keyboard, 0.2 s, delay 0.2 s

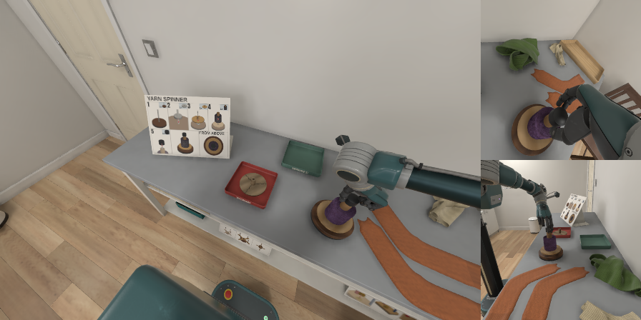R 356 463 244, 0 100 4, 100 0 -8, 43, tips 15 17 124, 24 75 125, 6 75 126, -10 41 58, -22 40 53. Base. Camera 633, 0 75 66, 100 0 0

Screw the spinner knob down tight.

> q24 thumb -1 0 0 ring 0 0 1 little 0 0 3
